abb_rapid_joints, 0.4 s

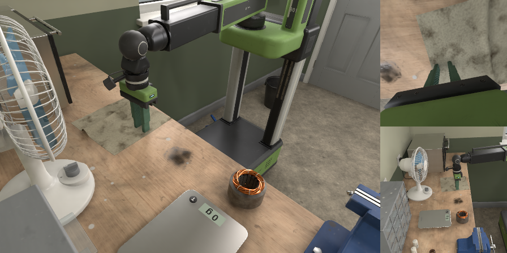R joints -12 246 0 -90 4, 799 156 13, 0 0 -100, 13 -99 0, 26. Torso joints 649. Camera 1135 706 498, -56 -56 -61, -72 69 3
MoveAbsJ [-11.8,245.6,0.1,-90.1,4.1], vmax, fine, tool0;
g_MoveTo 25.7;
Set_torso [649.3];

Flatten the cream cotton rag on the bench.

MoveAbsJ [-13.0,252.5,0.1,-90.1,5.3], vmax, fine, tool0;
